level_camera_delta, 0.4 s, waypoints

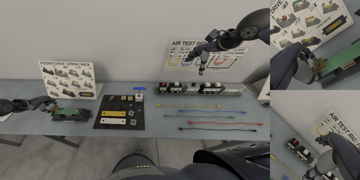R 301 263 399, 0 100 0, -18 0 98, 96, tips 15 -12 123, 21 106 124, 4 106 125, -13 107 122, -28 104 102. L -536 517 304, 2 100 4, -2 4 -100, 21, tips 15 -22 125, 15 -70 125, 7 -45 62, -10 -43 56, -22 -41 51. Base. Camera 620, 0 75 66, 100 0 0

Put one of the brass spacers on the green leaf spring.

R500500500t500500500 L500522500500500500485t501487498i502512497m500500500r499500501l501501501 B500500500
